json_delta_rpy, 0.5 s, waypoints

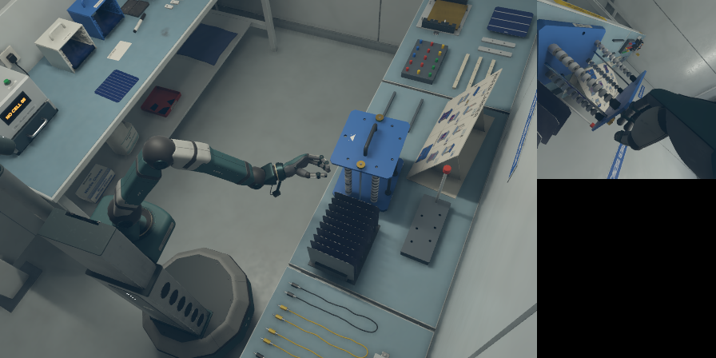R 400 -608 259, -9 -100 0, 100 -9 0, 10, tips 15 35 124, 24 59 126, 6 60 125. Base. Camera -349 -910 1564, 43 31 -85, 35 -92 -16

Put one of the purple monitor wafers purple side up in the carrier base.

{"arm": {"position": {"x": -0.6, "y": 0.0, "z": -129.0}, "rotation": {"roll": 0.0, "pitch": 0.0, "yaw": 0.1}, "index": {"index_x": -0.4, "index_y": -0.9, "index_z": -0.6}, "middle": {"middle_x": 0.0, "middle_y": 0.6, "middle_z": -0.5}}}
